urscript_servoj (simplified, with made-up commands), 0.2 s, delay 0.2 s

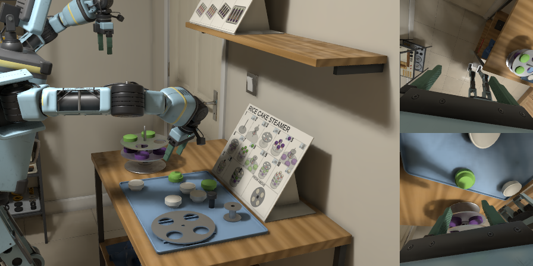R joints 114 40 -116 69 -49 76 80, 539 -265 102, -21 39 -90, -88 -48 0, 69. L joints 135 45 -88 81 -72 115 -139, 481 310 403, 0 0 -100, 0 -100 0, 110. Torso joints 483. Base. Camera -163 -1718 725, 46 83 -32, 88 -48 2
right: servoj([1.9839, 0.7016, -2.0231, 1.2049, -0.8631, 1.3338, 1.3936])
right: rq_move(95)
left: servoj([2.3551, 0.7867, -1.5354, 1.4163, -1.2500, 2.0099, -2.4323])
left: rq_move(0)
set_torso([0.483])
set_base([0.000, 0.000, 0.0000])

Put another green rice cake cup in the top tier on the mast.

right: servoj([1.9338, 0.8059, -1.9979, 1.2512, -0.7802, 1.2085, 1.5445])
set_base([0.000, 0.000, -0.0001])
